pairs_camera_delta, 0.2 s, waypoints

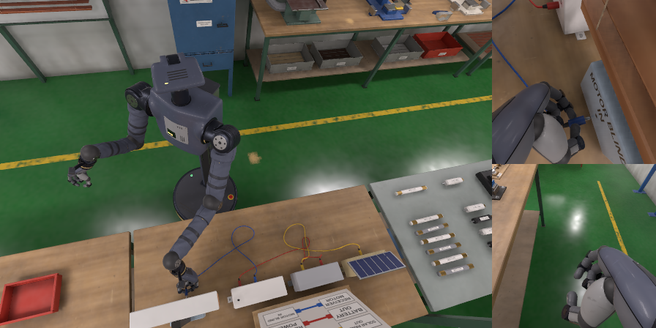R -782 109 1171, -1 82 57, -99 -10 13, 11, tips 17 29 106, 18 66 108, 6 44 74, -10 40 66, -22 39 60. L -274 585 1114, -32 89 33, -82 -9 -57, 1, tips 18 -34 106, 19 -56 108, 6 -45 64, -10 -43 57, -22 -41 52. Base. Camera 1310, 8 -48 -87

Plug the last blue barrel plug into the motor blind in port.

R: position x=+0 y=+0 z=+0 grip=-1 thumb thumb_x=+0 thumb_y=+0 thumb_z=+0 index index_x=+0 index_y=+0 index_z=+0 middle middle_x=+0 middle_y=+0 middle_z=+0 ring ring_x=+0 ring_y=+0 ring_z=+0 little little_x=+0 little_y=+0 little_z=+0 | L: position x=+1 y=+8 z=-4 rotation rx=+0.0 ry=-0.1 rz=-0.1 grip=-1 thumb thumb_x=+1 thumb_y=-4 thumb_z=-2 index index_x=+1 index_y=+4 index_z=-3 middle middle_x=+0 middle_y=+0 middle_z=+0 ring ring_x=+0 ring_y=+0 ring_z=+0 little little_x=+0 little_y=+0 little_z=+0 | base forward=+0 left=+0 turn_left=+0.0
